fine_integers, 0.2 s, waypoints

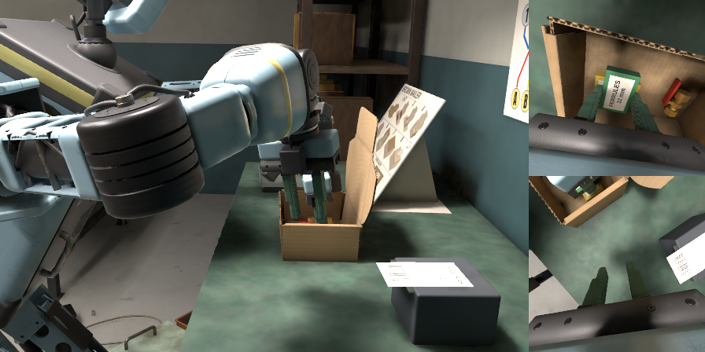R 496 -189 997, 18 10 -98, 93 -35 13, 30. L 541 -14 896, 16 0 -99, 3 100 0, 44. Base. Camera 422 -941 1253, 1 97 -26, 100 0 1
49586,-18899,99716,25520,17765,3200,3034,54143,-1400,89594,397,29812,25,4428,0,0,0

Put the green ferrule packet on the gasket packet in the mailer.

49572,-18901,99723,25521,17762,3203,3034,54218,-1317,89607,371,29806,35,3464,6,2,1
